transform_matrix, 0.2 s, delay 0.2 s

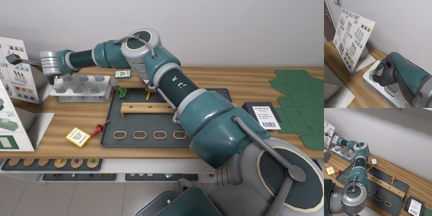R 777 93 1030, 24 44 -86, 95 -30 11, 4, tips 16 32 124, 16 58 126, 7 44 67, -10 42 59, -22 40 54. Base. Head -34 54. Camera 115 -43 1476, 48 -33 -82, -57 -82 0
matrix: 0.206 0.949 0.240 0.777 0.847 -0.296 0.441 0.093 0.490 0.112 -0.865 1.030; gripper: 0.004; thumb: 0.016 0.032 0.124; index: 0.016 0.058 0.126; middle: 0.007 0.044 0.067; ring: -0.010 0.042 0.059; little: -0.022 0.040 0.054
base: 0.000 0.000 0.000
head: -0.601 0.950

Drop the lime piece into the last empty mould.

matrix: 0.199 0.948 0.247 0.796 0.851 -0.292 0.437 0.092 0.487 0.123 -0.865 1.009; gripper: 0.000; thumb: 0.016 0.038 0.123; index: 0.017 0.052 0.125; little: -0.021 0.040 0.054
